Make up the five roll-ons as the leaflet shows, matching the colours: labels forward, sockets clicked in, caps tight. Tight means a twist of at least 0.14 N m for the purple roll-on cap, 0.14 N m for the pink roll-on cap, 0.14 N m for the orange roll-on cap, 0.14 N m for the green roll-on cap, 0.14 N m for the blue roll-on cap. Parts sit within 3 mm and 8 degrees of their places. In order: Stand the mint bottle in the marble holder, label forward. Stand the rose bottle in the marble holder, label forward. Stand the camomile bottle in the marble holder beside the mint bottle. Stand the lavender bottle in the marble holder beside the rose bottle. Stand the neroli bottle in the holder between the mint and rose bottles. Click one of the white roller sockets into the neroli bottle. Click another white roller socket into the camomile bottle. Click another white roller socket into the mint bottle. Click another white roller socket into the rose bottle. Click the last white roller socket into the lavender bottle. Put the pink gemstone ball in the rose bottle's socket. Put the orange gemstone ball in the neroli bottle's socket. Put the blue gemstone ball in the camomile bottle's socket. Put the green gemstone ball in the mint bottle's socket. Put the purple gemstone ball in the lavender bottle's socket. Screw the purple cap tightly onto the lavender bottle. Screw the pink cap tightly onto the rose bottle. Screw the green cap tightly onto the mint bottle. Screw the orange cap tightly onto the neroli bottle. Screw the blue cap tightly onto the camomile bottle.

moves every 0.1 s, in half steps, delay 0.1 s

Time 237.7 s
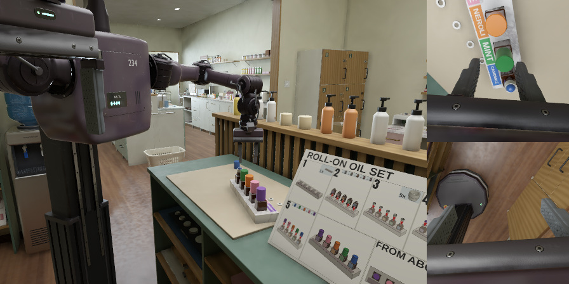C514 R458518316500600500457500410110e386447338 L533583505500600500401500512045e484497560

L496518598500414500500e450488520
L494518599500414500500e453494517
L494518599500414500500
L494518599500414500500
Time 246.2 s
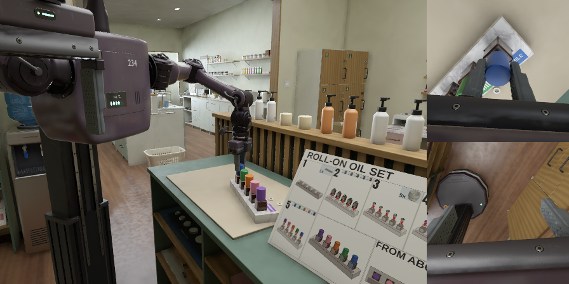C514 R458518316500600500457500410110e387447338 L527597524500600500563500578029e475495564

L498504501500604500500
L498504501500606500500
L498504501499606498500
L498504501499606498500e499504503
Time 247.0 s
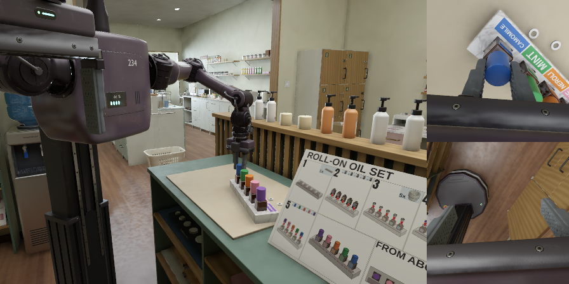C514 R458518316500600500457500410110e387446338 L527597524500600500569500427029e475494564

L498502501500606500500
L498502501500606500500
L498502501500606500500
L498502501500606500500e501506502
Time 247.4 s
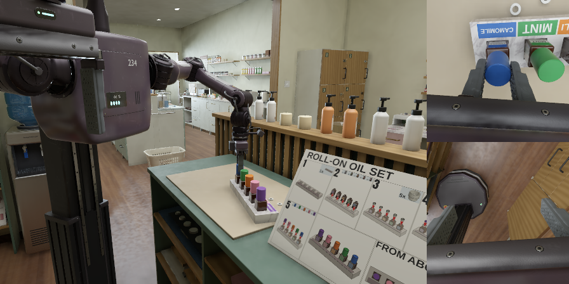C514 R458518316500600500457500410110e387446338 L527598524500600500495500400029e475493564

L498502501500606500500
L498502501500606500500
L498502501500606500500
L498500501500606500500
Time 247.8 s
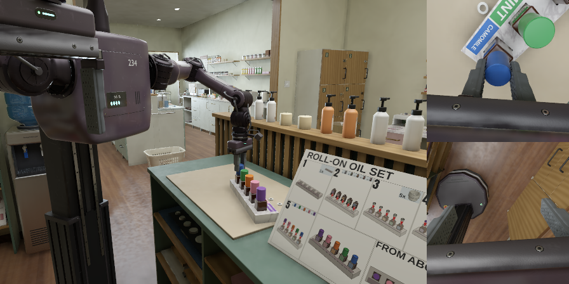C514 R458518316500600500457500410110e387447338 L527598524500600500432500427029e475493564

L498500501500606500500
L498500501500602500500
L498500501500584500500
L498500501500562500500
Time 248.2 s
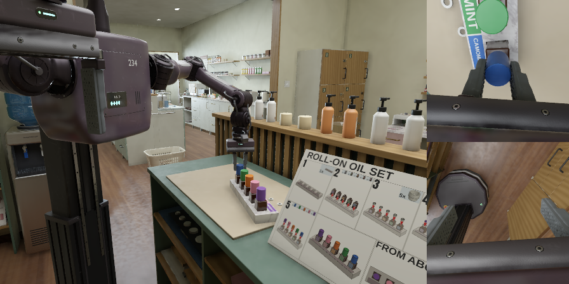C514 R458518316500600500457500410110e387447338 L527598524500600500400500499029e475492564

L498500501500534500500
hold
hold
L498500501500500500515
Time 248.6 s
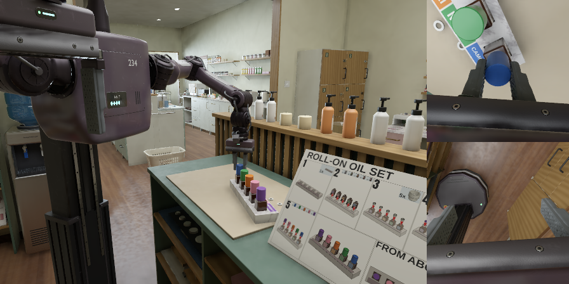C514 R458518316500600500457500410110e387447338 L527598524500600500407500537029e476492563

L498500501500500500510
hold
hold
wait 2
L497498499500496500500
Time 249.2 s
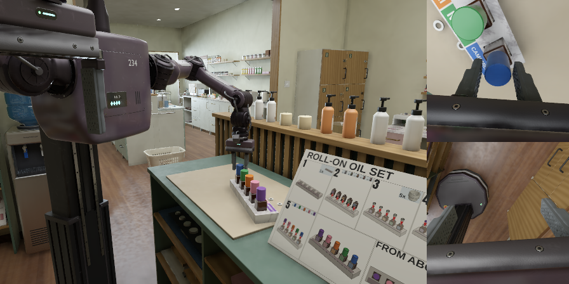C514 R458518316500600500457500410110e387447338 L527598524500600500407500537039e476492563

L497498499500470500500
L497498499500442500500
L498500501500418500500e499510503
L498500501500402500500
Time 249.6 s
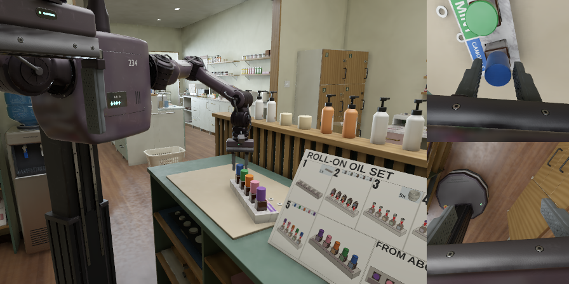C514 R458518316500600500457500410110e386447338 L527598524500600500401500514039e476492563

L498498501500396500500
L496498500500394500500
L497498499500394500500
L498500501500396500500
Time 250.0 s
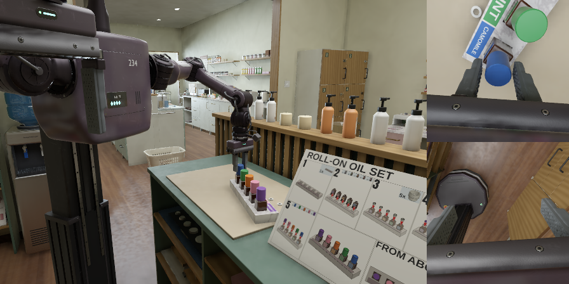C514 R458518316500600500457500410110e386447338 L527598524500600500426500432039e475493564

L498500501500396500500
L497498499502394499500
L497498499502394499500
L498498501500394500500e499508503
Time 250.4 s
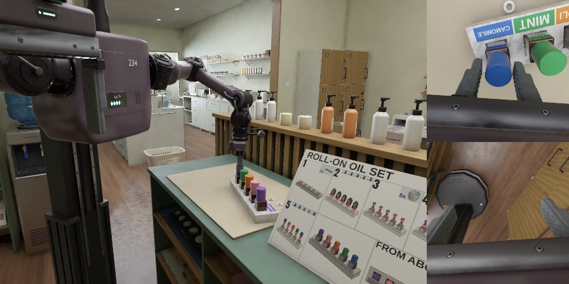C514 R458518316500600500457500410110e386447338 L527598524500600500498500400039e475493564

L498498501500394500500
L498498501500394500500
L497500499500396500500
L498500501500396500500
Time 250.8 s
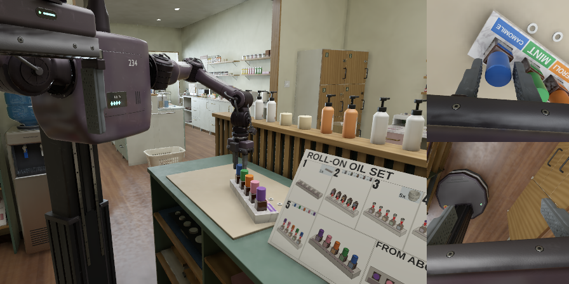C514 R458518316500600500457500410110e386447338 L527598524500600500564500424039e475494564

L498498501500394500500
L498498501500398500500
L497498499500414500500
L497500499500436500483e501508502
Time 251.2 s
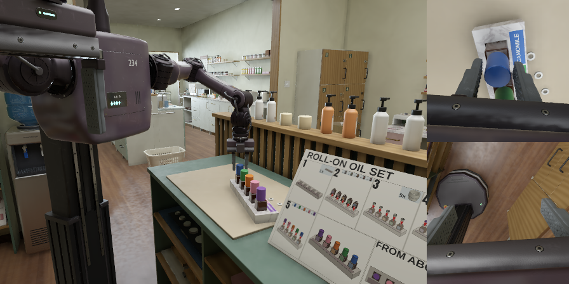C514 R458518316500600500457500410110e386447338 L527598524500600500600500501039e475494564

L497500499500466500500
L498498501
hold
hold
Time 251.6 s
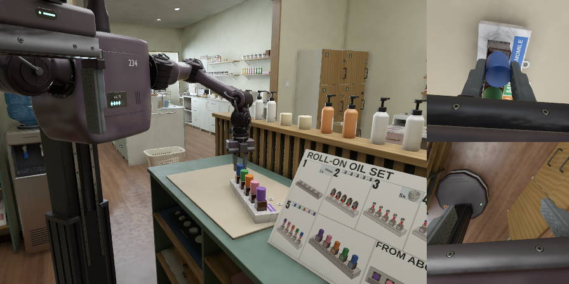C514 R458518316500600500457500410110e387447338 L527598524500600500597500523030e475495564

hold
L498498501502504499500
L498498501502528499490
L498498501500558500500
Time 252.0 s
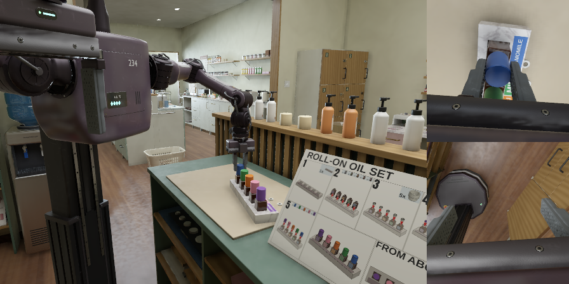C514 R458518316500600500457500410110e387447338 L527598524500600500598500519030e475494564

L498500501500584500500
L498500501500598500500
L498500501500604500500
L498498501500606500500
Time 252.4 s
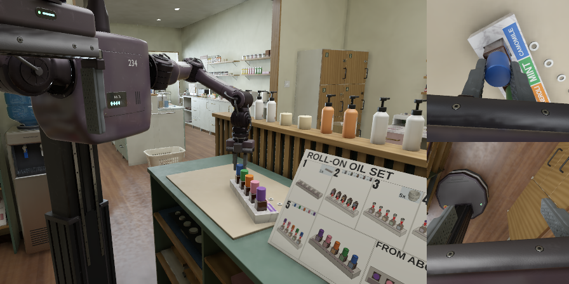C514 R458518316500600500457500410110e386447338 L527598524500600500589500454030e475494564

L498498501500606500500
L498498501500606500500e501502502
L498500501499606498500
L498498501499606498500
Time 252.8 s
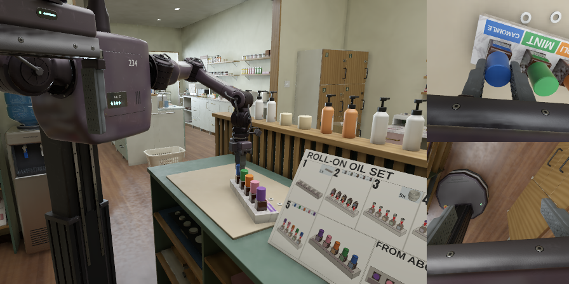C514 R458518316500600500457500410110e386447338 L527598524499600500537500407030e475494564

L498498501502606499500
L498500501502606499500
L498500501500604500500
L498498501500604500500e501508502
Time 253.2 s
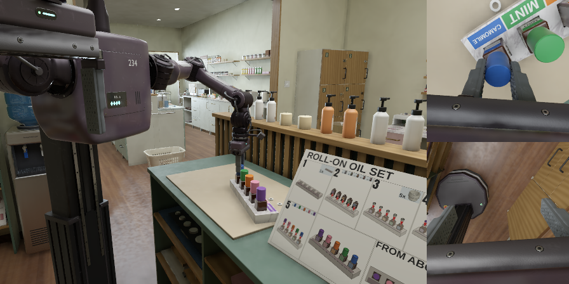C514 R458518316500600500457500410110e386447338 L527598524500600500458500409030e476493563

L498498501500606500500
L498498501500606500500
L498500501499606498500
L498500501499602498500
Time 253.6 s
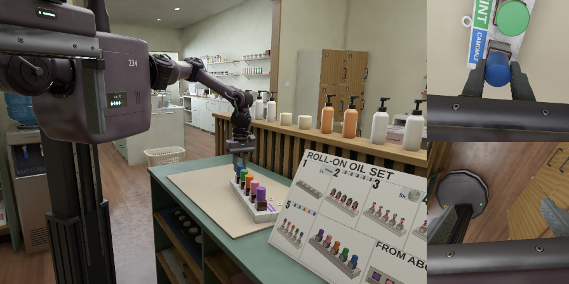C514 R458518316500600500457500410110e386447338 L527598524500600500402500478030e476493564

L498498501500586500500
L498498501502564499500
L498498501500534500500
L498498501500510500500
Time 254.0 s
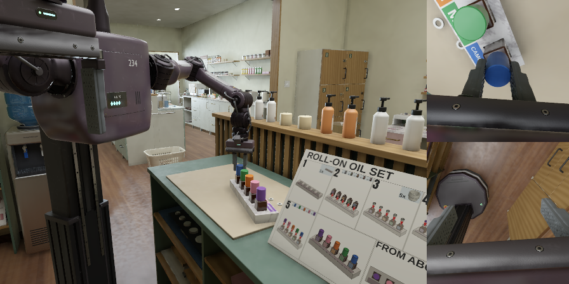C514 R458518316500600500457500410110e387447338 L527598524500600500406500535030e476493563

hold
hold
hold
L498498501500500500515
L498498501500500500509
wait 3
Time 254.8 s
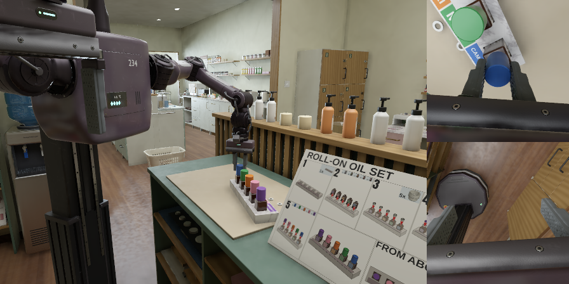C514 R458518316500600500457500410110e387447338 L527598524499600500407500536030e476493563

hold
L497500499500496500500
L497500499500472500500
L498498501500442500500
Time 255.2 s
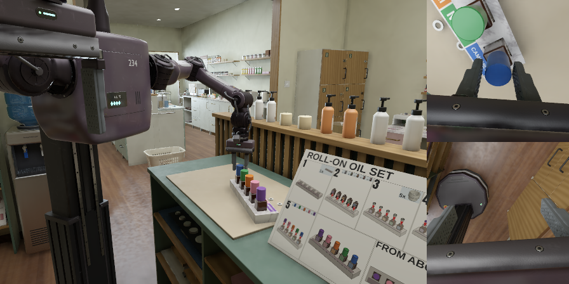C514 R458518316500600500457500410110e387447338 L527598524500600500407500536039e476493563

L498498501502418499500
L496498501502402499500
L496500500499396498500
L497500499499394498500e497508503
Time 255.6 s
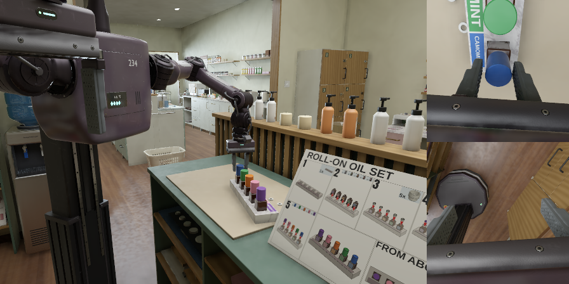C514 R458518316500600500457500410110e387447338 L527598524500600500403500477039e476493563

L497498499500394500500
L500496500500394500500
L498500501500396500500
L498500501500396500500
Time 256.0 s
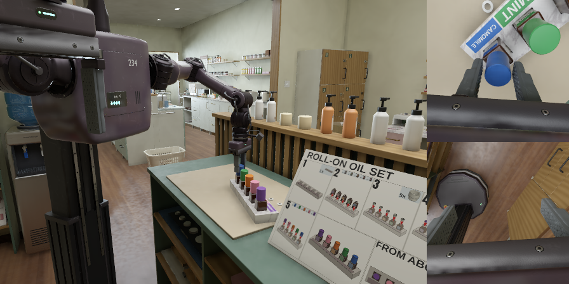C514 R458518316500600500457500410110e386446338 L527598524500600500450500413039e475493564

L498498501500394500500
L497498499500394500500
L497498499500394500500
L497498499500394500500e499508503
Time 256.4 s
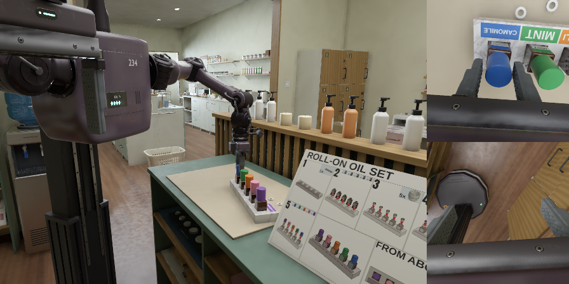C514 R458518316500600500457500410110e386447338 L527598524500600500529500404039e476493564

L498498501502396499500
L500498500502396499500
L498500501500394500500
L498500501500398500500
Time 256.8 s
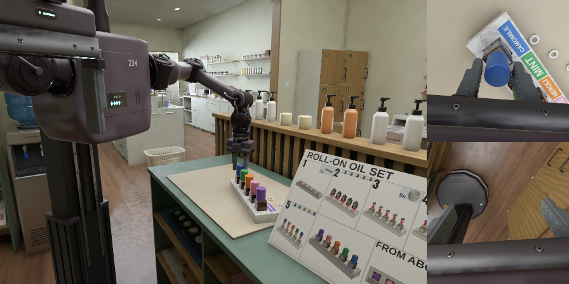C514 R458518316500600500457500410110e386447338 L527598524500600500589500455039e475494564

L496498501500414500500
L497498499500436500483
L497498499500466500500
hold
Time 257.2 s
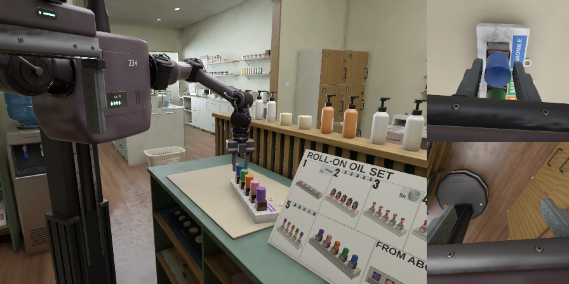C514 R458518316500600500457500410110e387447338 L527598524500600500598500519039e475494564

hold
hold
hold
L498498501499504498500
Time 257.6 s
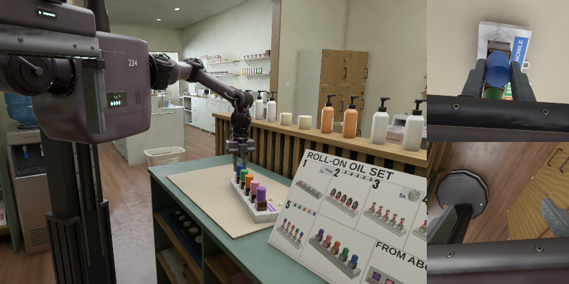C514 R458518316500600500457500410110e386447338 L527598524500600500597500523030e475494564

L498500501499528498500
L498500501500556500500
L498500501500578500500
L498500501500594500500e503506501
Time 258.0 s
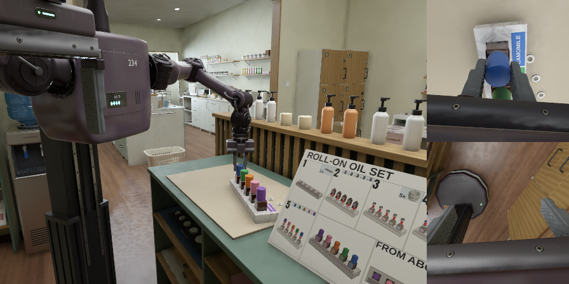C514 R458518316500600500457500410110e386447338 L527598524500600500600500493030e475494564

L498500501500600500500
L498500501500600500500
L498500501499600498500
L498500501499602498500
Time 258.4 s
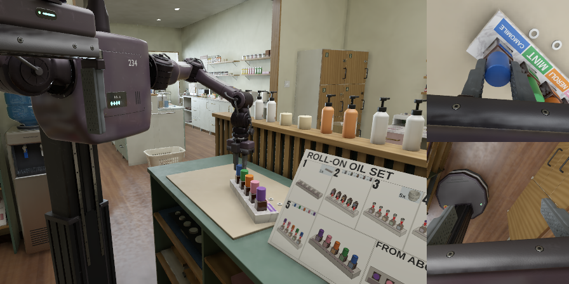C514 R458518316500600500457500410110e387447338 L527598524500600500574500433030e475494564

L498500501500602500500
L498500501502600499500
L498500501500600500500
L498500501500602500500e501506502
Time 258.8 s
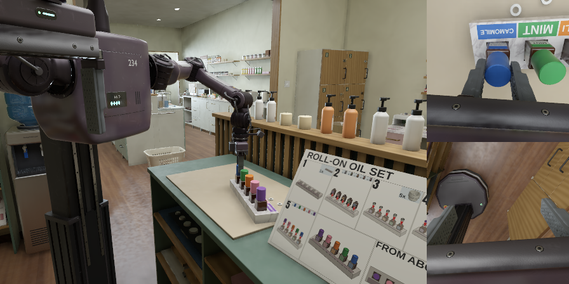C514 R458518316500600500457500410110e387447338 L527599524500600500506500400030e476493564

L498500501500602500500
L498500501500600500500
L498500501500600500500
L498500501500600500500
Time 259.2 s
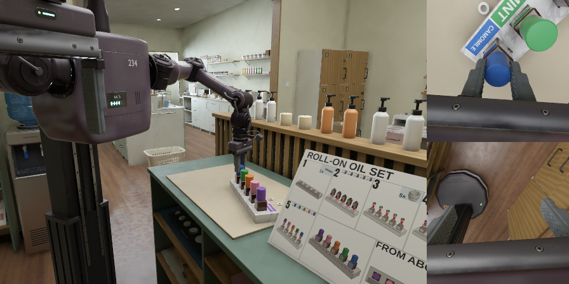C514 R458518316500600500457500410110e387447338 L527599524500600500427500432030e476493564

L498498501500588500500
L498498501500574500500
L498500501500554500500
L498500501500536500500
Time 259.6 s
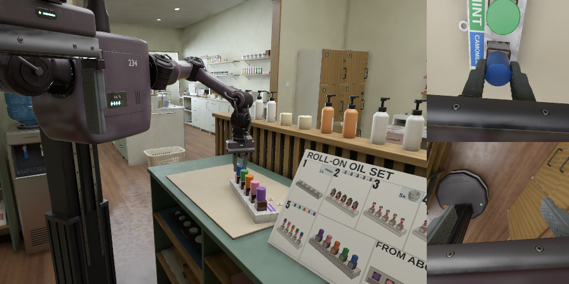C514 R458518316500600500457500410110e387447338 L527599524500600500401500487029e476493563

L498500501500520500500
hold
hold
L498500501500502500515
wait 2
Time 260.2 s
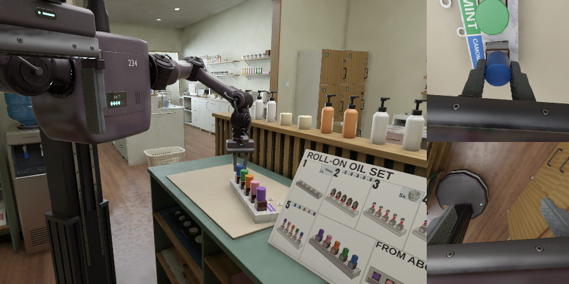C514 R458518316500600500457500410110e387447338 L527599524500600500400500498029e476493563

hold
hold
L497498499
L497494499
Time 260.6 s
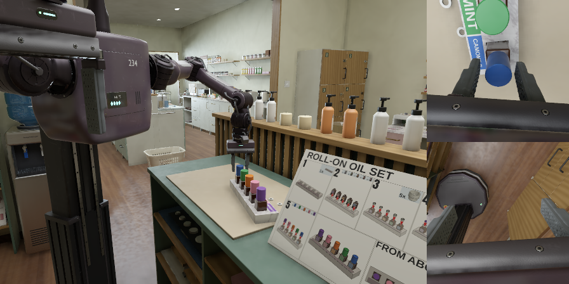C514 R458518316500600500457500410110e387447338 L527599524500600500400500499045e476493563

L497476499
L496454501
L498432501e479496506
L497418499
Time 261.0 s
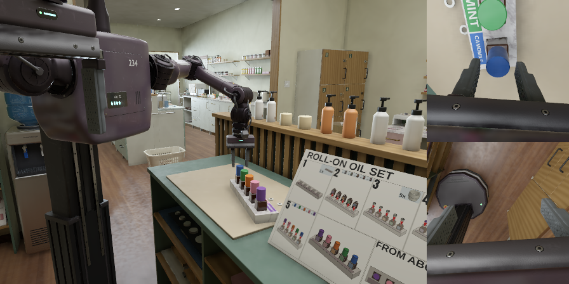C514 R458518316500600500457500410110e386447338 L527594524500600500400500499045e474491564

L497412499
L498416501500500500500e487476501
L498434501e495472498
L497456499e499480498
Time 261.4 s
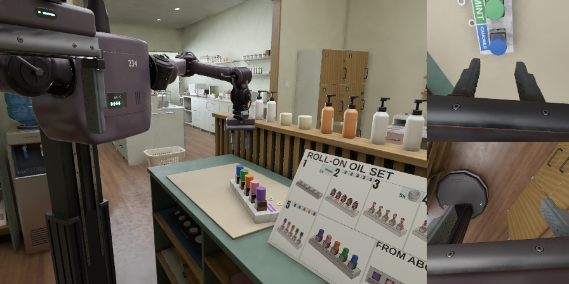C514 R458518316500600500457500410110e387447338 L527573525500600500400500499045e469488565

L497476499
hold
hold
hold
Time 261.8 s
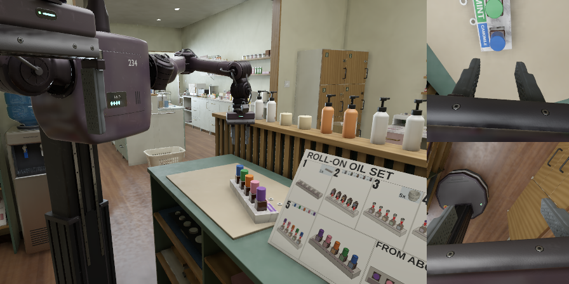C514 R458518316500600500457500410110e387447338 L527569524500600500400500499045e468485565

hold
hold
hold
hold
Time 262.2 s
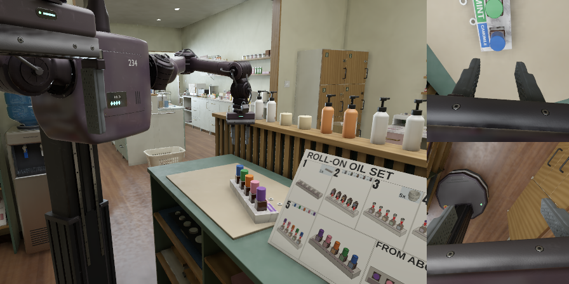C514 R458518316500600500457500410110e387447338 L527569524500600500400500499045e468485565

hold
hold
hold
hold
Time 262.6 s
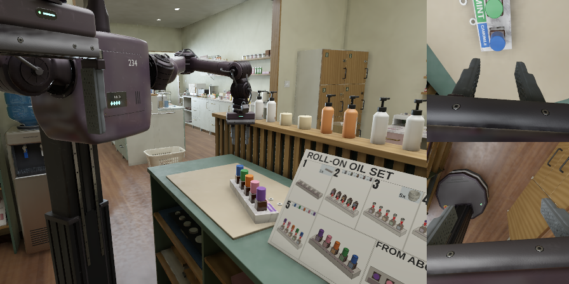C514 R458518316500600500457500410110e387447338 L527569524500600500400500499045e468485565

done
